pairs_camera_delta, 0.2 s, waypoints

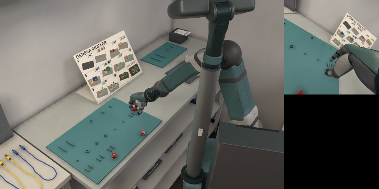R -36 84 1344, -17 80 58, -66 -53 54, 18, tips 15 24 124, 16 70 125, 6 43 74. Base. Camera 960, -1 -80 -60

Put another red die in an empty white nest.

position x=+23 y=+38 z=-28 rotation rx=-8.6 ry=+3.4 rz=+14.1 grip=-1 thumb thumb_x=+1 thumb_y=-1 thumb_z=+0 index index_x=+0 index_y=+0 index_z=+0 middle middle_x=+0 middle_y=+0 middle_z=+0 | base forward=+0 left=+0 turn_left=+0.0
